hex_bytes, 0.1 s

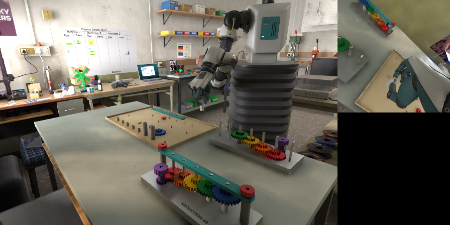R 130 224 805, 0 100 0, -69 0 -72, 4, tips 18 33 106, 18 59 108, 6 45 64, -10 42 57, -22 42 52. Base. Camera 1160, -1 30 95, 100 3 0

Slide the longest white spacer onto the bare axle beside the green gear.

8AD83A7D88038007AEFF2800800800800800800800800800800800800800800800800800800
